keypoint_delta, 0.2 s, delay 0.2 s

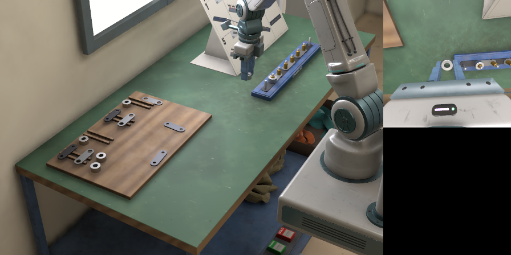R 158 962 1647, -1 100 0, 53 1 85, 28. Base. Camera 1058, -1 58 82, 100 2 0

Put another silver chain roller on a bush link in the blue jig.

R575503572507500509496500491 B500500500
